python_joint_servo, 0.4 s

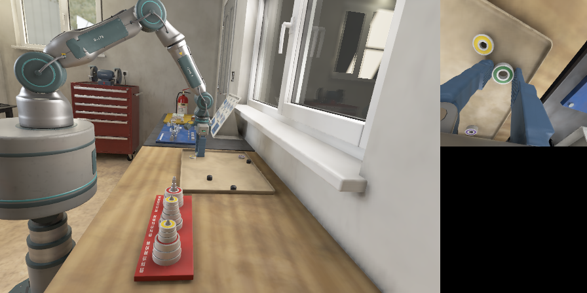R joints 5 50 98 12 32 0, 611 -20 817, 3 11 -99, 25 96 11, 39. Torso joints 200. Base. Camera 116 -991 1156, 51 81 -27, 86 -51 9
arm.servo_j([0.082, 0.865, 1.702, 0.208, 0.559, 0.002])
arm.gripper.move(0.039)
torso.move(0.200)
base.move(0.000, 0.000, 0.000)

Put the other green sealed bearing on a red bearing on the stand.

arm.servo_j([0.088, 0.817, 1.717, 0.198, 0.592, 0.008])
arm.gripper.move(0.029)
